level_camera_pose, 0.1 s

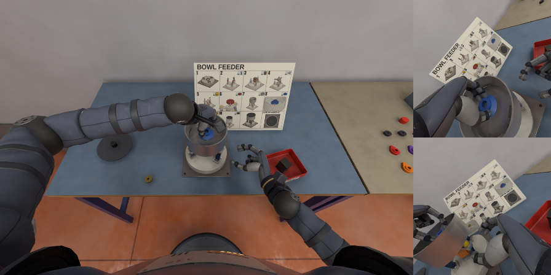R 112 556 312, -82 31 47, 50 1 87, 46, tips 15 17 124, 24 77 126, 6 77 125, -10 40 66, -21 39 59. L -2 493 378, 0 100 1, -49 0 -87, 24, tips 15 -26 124, 24 -65 126, 6 -65 125, -10 -43 56, -22 -42 51. Base. Head 0 55. Camera 680, 0 82 57, 100 0 0
R528639328418531547550501587046t500500500i500500500m500500500r500500500l500500500 L500623344500600501451500413024t500500500i500500500m500500500r500500500l500500500 B500500500 E500500

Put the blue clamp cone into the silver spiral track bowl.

R528639328417531547550501587045r500500499 L500627345500600501451500413009t502484496i499509497m500506498
